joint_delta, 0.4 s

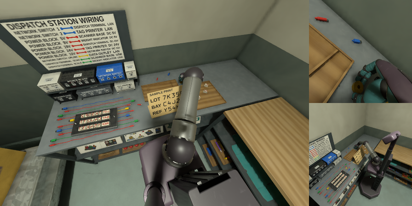R joints 35 75 -11 48 56 39 -75, 663 -386 15, 0 1 -100, 100 2 0, 25, tips 15 25 125, 24 65 125, 6 64 126, -10 40 66, -21 39 59. Torso joints 758. Base. Camera 11 129 773, 53 -18 -83, -32 -95 0

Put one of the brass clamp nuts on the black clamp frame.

R493430506543476546480483t501515496i499494498m500493497r500500495l501501496 B500500500
